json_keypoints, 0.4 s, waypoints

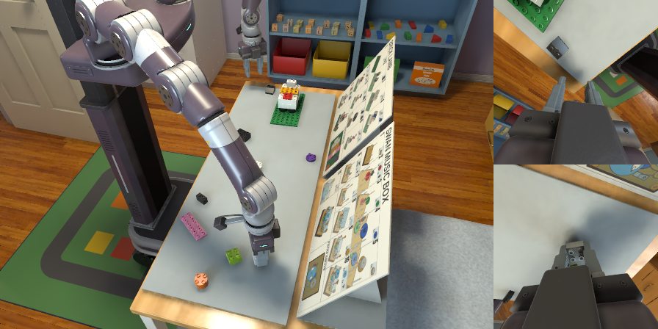R 509 -464 36, -1 -1 -100, 45 -90 1, 31. L 289 273 86, 0 0 -100, -82 -57 1, 40. Base. Camera 674 -967 873, -24 67 -70, 96 28 -6
{"right": {"points": [509.5, -462.2, 155.9, 497.6, -440.9, 35.7, 520.1, -486.2, 36.1]}, "left": {"points": [289.3, 273.5, 205.8, 264.3, 256.1, 86.0, 313.2, 290.0, 85.6]}, "base": [0.0, 0.0, 0.000]}

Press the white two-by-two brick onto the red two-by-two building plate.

{"right": {"points": [495.6, -323.2, 194.4, 488.0, -305.6, 74.2, 502.9, -343.0, 74.6]}, "left": {"points": [289.1, 274.2, 205.7, 264.2, 256.6, 85.8, 313.1, 290.6, 85.5]}, "base": [0.0, 0.1, 0.000]}
